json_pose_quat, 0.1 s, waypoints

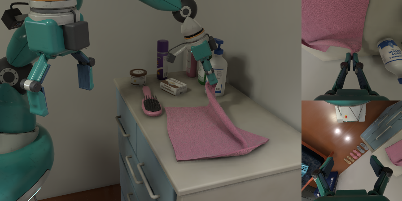R 418 7 1095, 0 0 -100, 0 100 0, 96. L 507 560 958, 38 20 -91, -47 88 0, 5. Camera 739 -321 1304, -41 81 -43, 89 46 1
{"right": {"position": [0.418, 0.007, 1.095], "rotation": [0.001, 0.000, -1.000, 0.000], "gripper": 0.096}, "left": {"position": [0.507, 0.560, 0.958], "rotation": [0.211, -0.234, 0.947, 0.053], "gripper": 0.005}}

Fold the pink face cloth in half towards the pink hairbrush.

{"right": {"position": [0.419, 0.007, 1.095], "rotation": [0.000, 0.000, -1.000, 0.000]}, "left": {"position": [0.450, 0.558, 0.913], "rotation": [0.206, -0.234, 0.949, 0.052], "gripper": 0.000}}
